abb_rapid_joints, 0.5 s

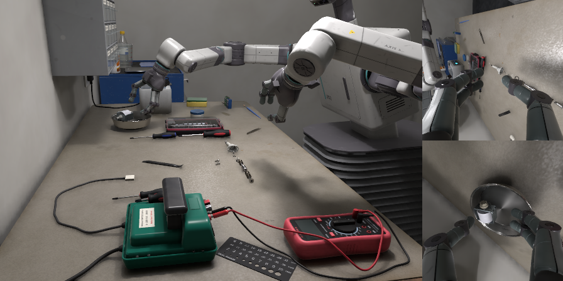R joints 111 31 -90 85 59 -75 -80, 861 -176 80, 54 -8 -84, -61 65 -46, 61, tips 0 -40 146, 12 39 147, -12 38 147. L joints 132 92 -91 130 138 -70 -47, 507 255 166, 6 -76 -64, -8 64 -76, 31, tips 0 24 145, 12 -23 147, -12 -23 146. Torso joints 80. Camera 815 1089 381, -17 -93 -33, -98 17 2
T_ROB_R: MoveAbsJ [111.4,31.4,-90.2,85.2,59.4,-74.7,-80.0], vmax, fine, tool0;
T_ROB_R: g_MoveTo 61.3;
T_ROB_R: Set_thumb [0.0,-39.7,145.7];
T_ROB_R: Set_index [11.5,39.1,147.0];
T_ROB_R: Set_middle [-11.5,38.3,146.7];
T_ROB_L: MoveAbsJ [131.7,92.3,-91.3,129.8,137.6,-69.7,-46.7], vmax, fine, tool0;
T_ROB_L: g_MoveTo 30.6;
T_ROB_L: Set_thumb [0.0,24.5,145.2];
T_ROB_L: Set_index [11.5,-23.0,146.6];
T_ROB_L: Set_middle [-11.5,-23.5,146.4];
Set_torso [80.3];

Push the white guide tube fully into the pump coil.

T_ROB_R: MoveAbsJ [111.0,32.1,-83.3,78.9,79.2,-79.7,-95.6], vmax, fine, tool0;
T_ROB_R: g_MoveTo 61.5;
T_ROB_R: Set_thumb [0.0,-39.9,145.7];
T_ROB_R: Set_index [11.5,38.7,147.0];
T_ROB_R: Set_middle [-11.5,38.6,146.8];
T_ROB_L: Set_thumb [0.0,24.7,145.1];
T_ROB_L: Set_index [11.5,-22.9,146.5];
T_ROB_L: Set_middle [-11.5,-23.3,146.5];
